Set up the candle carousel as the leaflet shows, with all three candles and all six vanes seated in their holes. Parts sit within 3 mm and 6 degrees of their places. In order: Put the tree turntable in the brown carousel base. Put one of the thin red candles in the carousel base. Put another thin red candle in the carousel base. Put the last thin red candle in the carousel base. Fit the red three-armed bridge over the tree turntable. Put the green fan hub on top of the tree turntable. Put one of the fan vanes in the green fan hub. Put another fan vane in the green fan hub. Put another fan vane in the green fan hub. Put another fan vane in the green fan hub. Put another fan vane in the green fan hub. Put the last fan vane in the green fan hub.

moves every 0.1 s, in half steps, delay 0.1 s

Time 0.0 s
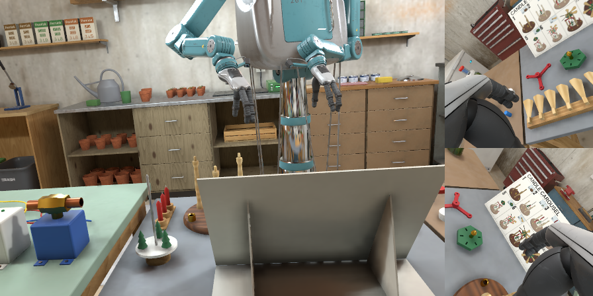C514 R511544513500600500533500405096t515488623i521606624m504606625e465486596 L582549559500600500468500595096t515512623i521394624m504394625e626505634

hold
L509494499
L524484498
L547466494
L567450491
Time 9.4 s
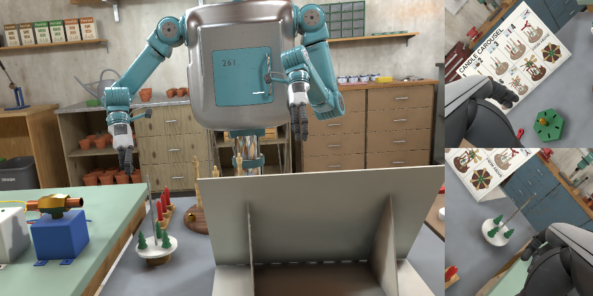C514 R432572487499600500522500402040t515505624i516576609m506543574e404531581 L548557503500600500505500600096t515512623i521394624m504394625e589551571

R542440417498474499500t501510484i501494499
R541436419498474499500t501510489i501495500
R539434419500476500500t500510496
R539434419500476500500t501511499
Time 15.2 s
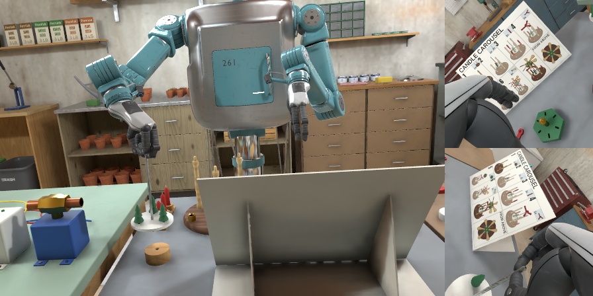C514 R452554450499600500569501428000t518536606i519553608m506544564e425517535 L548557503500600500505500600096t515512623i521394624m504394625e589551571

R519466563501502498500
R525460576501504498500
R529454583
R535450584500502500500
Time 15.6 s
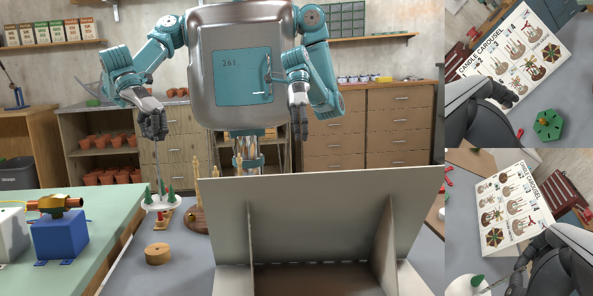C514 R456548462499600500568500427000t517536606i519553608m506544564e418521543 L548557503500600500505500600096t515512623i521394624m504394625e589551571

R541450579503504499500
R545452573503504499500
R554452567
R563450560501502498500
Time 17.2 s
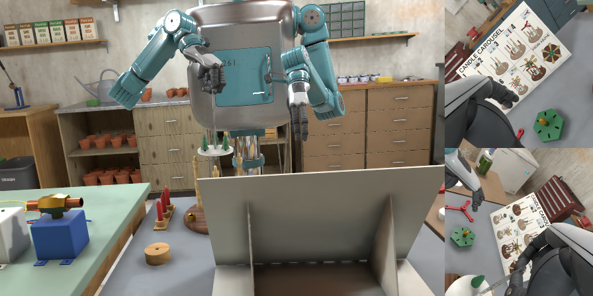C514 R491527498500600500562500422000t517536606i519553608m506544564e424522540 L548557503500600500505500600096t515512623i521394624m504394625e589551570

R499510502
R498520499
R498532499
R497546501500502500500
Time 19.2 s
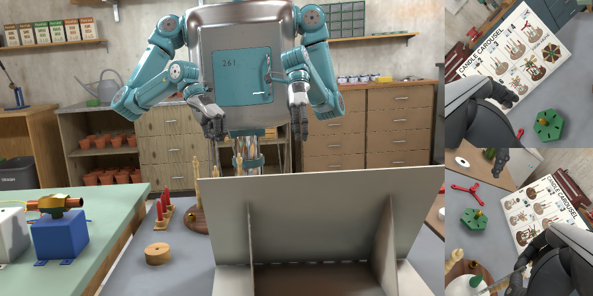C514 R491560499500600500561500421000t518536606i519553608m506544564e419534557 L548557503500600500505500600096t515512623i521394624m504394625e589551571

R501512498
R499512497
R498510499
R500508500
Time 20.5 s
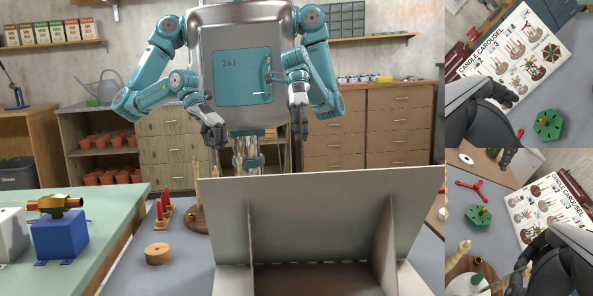C514 R490566500500600500563500422000t518536606i519553608m506544564e419535560 L548557503500600500505500600096t515512623i521394624m504394625e589551571

Rt500501500i500499500
R497500501t500499500i500501500
Ri500501500
Rt500498500i500502500
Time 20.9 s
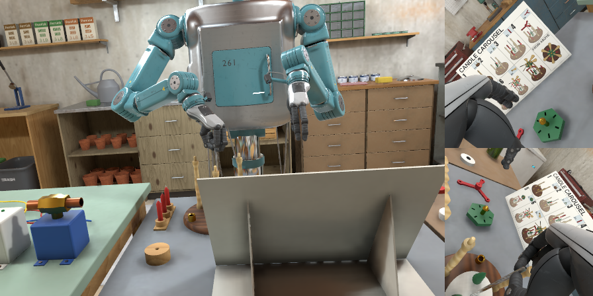C514 R490567501500600500563500422000t518535606i519554608m506544564e418536561 L548557503500600500505500600096t515512623i521394624m504394625e589551571

Rt500497500i500503500
R501498498t500494501i499507500m500500502
R501488498t499490500i498512499m500499505
R500476500t499493500i498510500m500500506
R500458500t500497500i499506500m500500506
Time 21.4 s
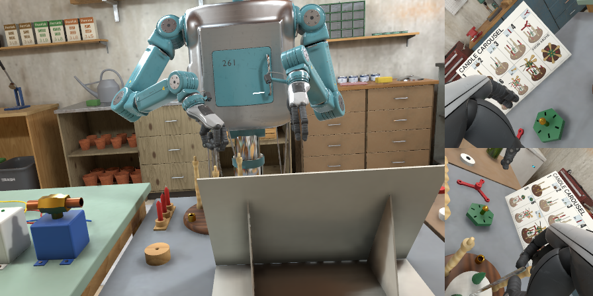C514 R490566500500600500563500422009t517529607i518562608m506544566e418535561 L548557503500600500505500600096t515512623i521394624m504394625e589551571

R500448500m500500505
R502454501
R503468503m500500502
R502482501
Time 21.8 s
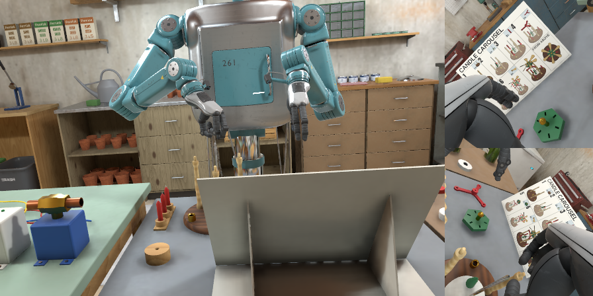C514 R490557500500600500563500422015t517526607i517568608m506544573e418533557 L548557503500600500505500600096t515512623i521394624m504394625e589551571

hold
R500500500
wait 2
Rt500500501i500501502m500500501
Rt500494509i499509511m499501512
Rt500482516i500523517m498512533
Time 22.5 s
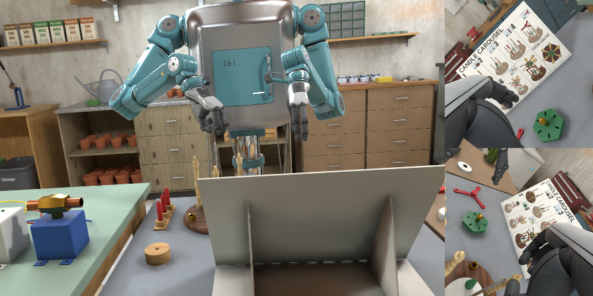C514 R490554501500600500563500422015t518526607i517568608m506544574e418533556 L548557503500600500505500600096t515512623i521394624m504394625e589551571

Rt500471515i503530513m498541546
Rt498471507i504523505m499554537
Rt499480500i504510500m500543515
Rt498491499i502505499m500526502
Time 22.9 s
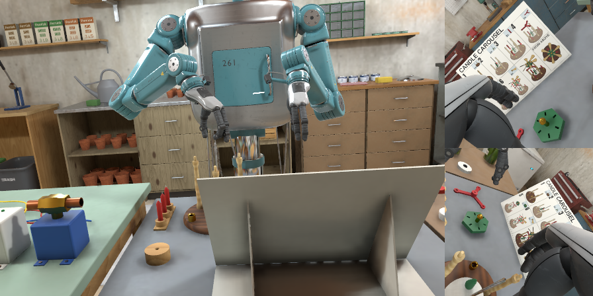C514 R490555501500600500563500422078t517497625i519600626m504580624e418533556 L548557503500600500505500600096t515512623i521394624m504394625e589551571

Rt499496499m500512499
hold
Ri500503499
R493504502t500506501i500495500m500494500
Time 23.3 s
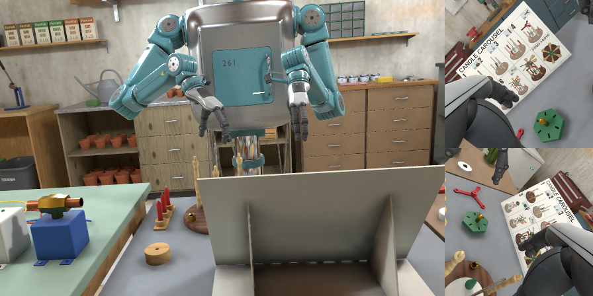C514 R490555501500600500563500422096t515488623i521604625m504606625e418533556 L548557503500600500505500600096t515512623i521394624m504394625e589551571

R482514504500498500500t500511501i500489501m500488500
R461528507500494500500t500512501i500487500m500488500
R443542511500490500500t500513500i500488500m500488500
R427550513500488500500t500512500i500489500m500488500
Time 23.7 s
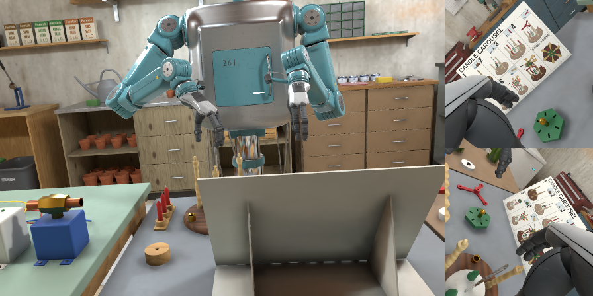C514 R484559502500600500565500424078t516500624i521591625m504593625e414532560 L548557503500600500505500600096t515512623i521394624m504394625e589551571

R420552513500488500500t500513500i500488500m500488500
R420554515501486498500t500513500i500488500m500488500
R418556514500486500500t500511500i500488500m500488500
R416556513500488500500t500509500i500495500m500495500
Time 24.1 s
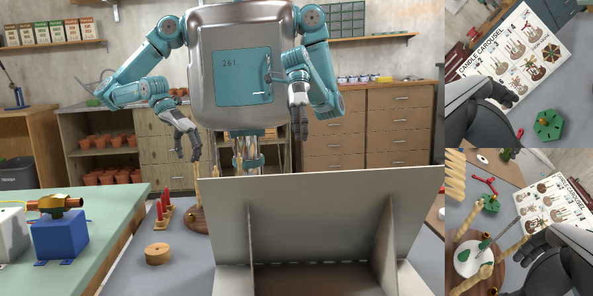C514 R468570505500600500572500431047t515515624i521576625m504578625e402526572 L548557503500600500505500600096t515512623i521394624m504394625e589551571

R414556513500488500500t500502500i500496500m500495500
R423560512500486500500t500502500
R441566510500486500500i500498500m500499500
R464564506500490500500t500506499i500495499m500498499
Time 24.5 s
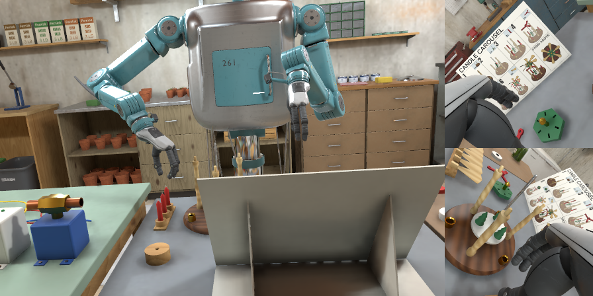C514 R451582507500600500579499438036t515521624i521571625m504572625e394519579 L548557503500600500505500600096t515512623i521394624m504394625e589551571

R486554503t500501500i500499500m500499500
R497536501t500504500i500498500m500498500
Rt500499500i500502500m500500501
hold
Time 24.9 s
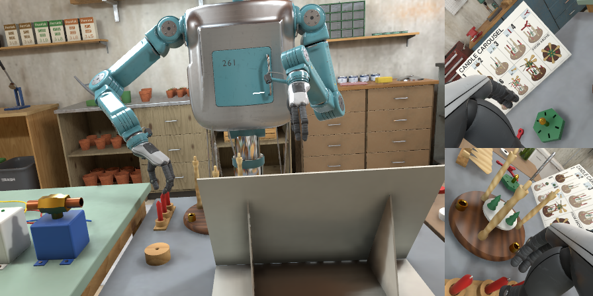C514 R448592508501600500580499441031t515524624i521569625m504570625e396521580 L548557503500600500505500600096t515512623i521394624m504394625e589551571

hold
R500518500501498503500t500502500i500499500m500498499
R500538500t500504500i500498500
R500546500t500501500i500499500m500497499
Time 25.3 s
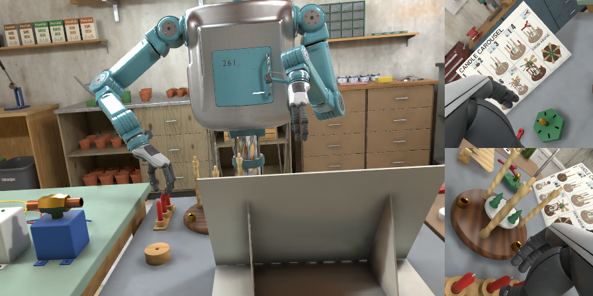C514 R448595508499600500581501441030t516524624i521569625m504570625e396522580 L548557503500600500505500600096t515512623i521394624m504394625e589551570

R498542499t500504500i500496500m500496500
R498528499
R500514500i500496500m500496500
Rt499503500i500496500m500496500
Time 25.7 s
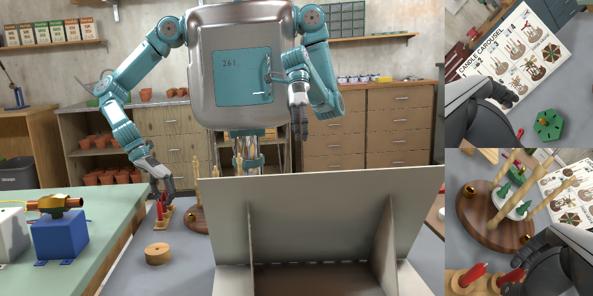C514 R447602508500600500581501441023t516528624i521566625m504566625e399526579 L548557503500600500505500600096t515512623i521394624m504394625e589551571

Rt499503500i500496500m500496500
R500500500t500503500i500496500m500496500
Rt500503500i500496500m500496500
Rt500504500i500496500m500496500
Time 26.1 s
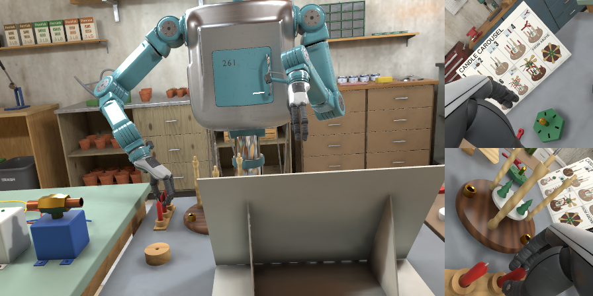C514 R447602508499600500581501441015t515531624i521561625m504561625e400526579 L548557503500600500505500600096t515512623i521394624m504394625e589551571

R500498500i500496500m500496500
R500488500t500504500i500495500m500496500
R498474499t500499500i500501500m500496500
R497460501m500495500
